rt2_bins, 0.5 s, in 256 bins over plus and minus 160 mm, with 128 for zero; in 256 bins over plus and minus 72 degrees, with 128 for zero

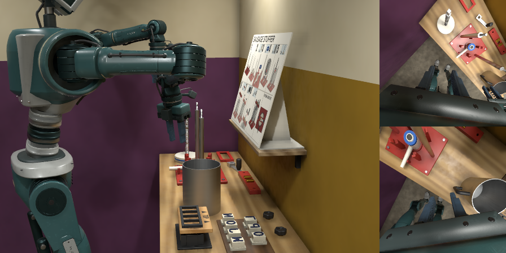R 396 -127 1004, 15 5 -99, 38 -92 1, 36. L 469 198 1171, 0 0 -100, 20 -98 0, 40. Base. Camera -196 -1382 1326, 45 87 -20, 89 -46 -1

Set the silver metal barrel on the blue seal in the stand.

0 114 68 118 124 139 146 180 128 128 128 128 128 128 162 128 128 128
